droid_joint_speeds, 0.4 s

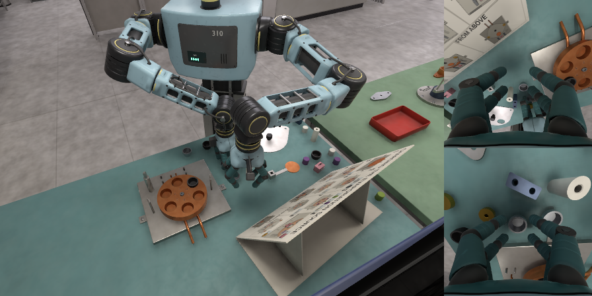R joints 97 -7 -115 91 97 -64 62, 346 98 891, 0 -1 -100, 84 54 -1, 34, tips 19 -25 131, 19 25 131, -19 25 131, -19 -25 131. L joints 78 44 -75 97 -98 97 -26, 495 184 997, 0 -1 -100, 21 -98 1, 35, tips 19 25 131, 19 -26 131, -19 -26 131, -19 25 131. Torso joints 735. Base. Camera 911 220 1555, -67 -16 -72, -20 98 -3

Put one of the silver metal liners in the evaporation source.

[0.00, 0.00, 0.00, 0.00, 0.00, 0.00, 0.00, 0.69, 0.000, 0.000, 0.000, 0.000, 0.000, 0.000, 0.000, 0.000, 0.000, 0.000, 0.000, 0.000, -0.14, 0.16, -0.04, -0.07, -0.09, -0.18, -0.23, 0.69, 0.000, 0.000, 0.000, 0.000, 0.000, 0.000, 0.000, 0.000, 0.000, 0.000, 0.000, 0.000, 0.000, 0.000, 0.000, 0.000]
